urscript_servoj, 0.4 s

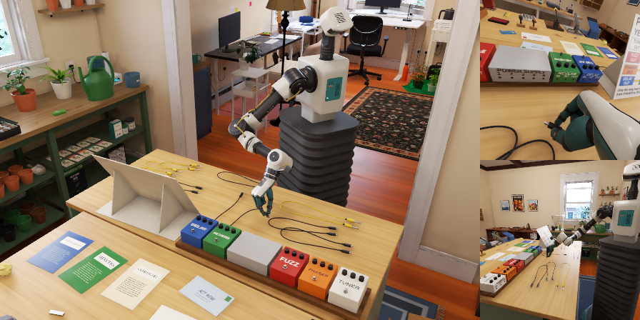R joints -19 49 112 6 -80 116, 361 -512 67, 33 4 -94, 4 -100 -3, 0, tips 16 37 124, 16 57 126, 7 45 62, -10 43 56, -22 42 50. Torso joints 430. Base. Camera 1550 -1187 1051, -79 37 -48, 43 90 0
servoj([-0.3299, 0.8539, 1.9527, 0.1012, -1.3995, 2.0187])
rq_move(255)
set_thumb([0.016, 0.037, 0.124])
set_index([0.016, 0.057, 0.126])
set_middle([0.007, 0.045, 0.062])
set_ring([-0.010, 0.043, 0.056])
set_little([-0.022, 0.042, 0.050])
set_torso([0.430])
set_base([0.000, 0.000, 0.0000])

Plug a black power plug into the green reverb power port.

servoj([-0.1842, 0.7705, 1.8556, 0.0537, -1.6201, 2.1160])
set_thumb([0.016, 0.046, 0.121])
set_index([0.017, 0.047, 0.123])
set_ring([-0.010, 0.043, 0.055])
set_little([-0.022, 0.042, 0.051])
